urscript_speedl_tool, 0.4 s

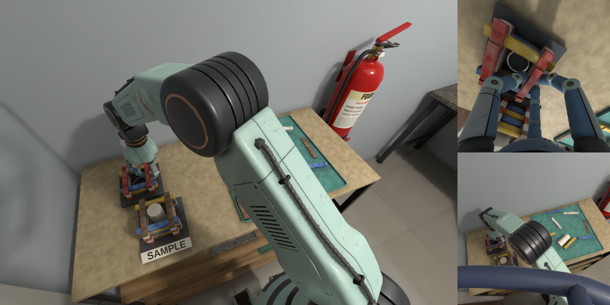R -271 576 385, -7 100 -4, 93 8 35, 19, tips 0 -20 148, 12 10 145, -12 10 145. Base. Head -22 51. Camera 1533, 0 77 63, 100 0 0

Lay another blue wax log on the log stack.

speedl(in_tool([0.001, 0.011, -0.051, 0.00, 0.00, -0.02]), a=5)
rq_move(204)
set_thumb([0.000, -0.007, -0.002])
set_index([0.009, 0.002, 0.003])
set_middle([-0.009, 0.002, 0.003])
set_base([0.000, 0.000, 0.000])
set_head([0.00, 0.00])
